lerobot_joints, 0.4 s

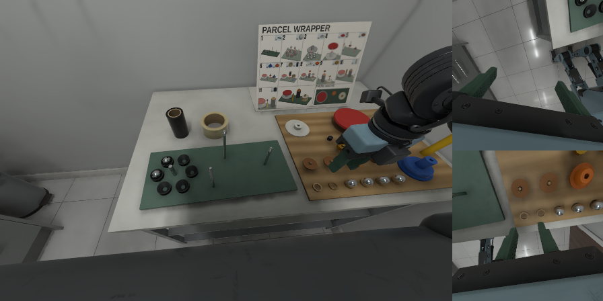R joints 121 73 -78 135 -82 98 -120, 365 -302 123, 0 1 -100, 6 -100 -1, 38. L joints 40 95 29 128 -61 115 -163, 304 407 261, 0 0 -100, -48 -88 0, 110. Torso joints 347. Base. Head -5 54. Camera 206 -6 438, 58 -5 -81, -8 -100 0
{"right_j1.pos": 120.5, "right_j2.pos": 72.5, "right_j3.pos": -77.9, "right_j4.pos": 135.4, "right_j5.pos": -81.8, "right_j6.pos": 97.9, "right_j7.pos": -120.2, "right_grip.pos": 34, "left_j1.pos": 39.7, "left_j2.pos": 94.8, "left_j3.pos": 28.9, "left_j4.pos": 127.9, "left_j5.pos": -61.2, "left_j6.pos": 115.2, "left_j7.pos": -163.4, "left_grip.pos": 100, "t1.pos": 347.4, "forward.pos": 0.0, "left.pos": 0.0, "turn_left.pos": 0.0, "pan.pos": -4.6, "tilt.pos": 54.4}

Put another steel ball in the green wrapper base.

{"right_j1.pos": 114.2, "right_j2.pos": 86.0, "right_j3.pos": -79.2, "right_j4.pos": 132.7, "right_j5.pos": -87.7, "right_j6.pos": 93.2, "right_j7.pos": -133.4, "right_grip.pos": 34, "left_j1.pos": 39.7, "left_j2.pos": 94.8, "left_j3.pos": 28.8, "left_j4.pos": 127.9, "left_j5.pos": -61.3, "left_j6.pos": 115.2, "left_j7.pos": -163.4, "left_grip.pos": 100, "t1.pos": 347.4, "forward.pos": -0.1, "left.pos": -0.1, "turn_left.pos": 0.0, "pan.pos": -4.6, "tilt.pos": 54.4}
